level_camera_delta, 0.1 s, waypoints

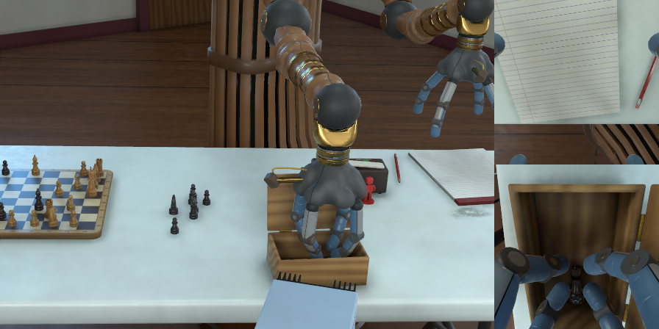R 177 759 1354, 0 100 0, 59 0 81, 30, tips 0 -25 179, 24 0 179, 0 25 179, -25 0 179. L 542 683 1882, 0 100 0, -65 0 -76, 195, tips 0 110 179, 110 0 179, 0 -110 179, -110 0 179. Camera 811, 2 40 92, 100 -4 0

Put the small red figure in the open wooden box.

R501475500501501501501t500500500i500500500m500500500r499500500 L500499501500500500500
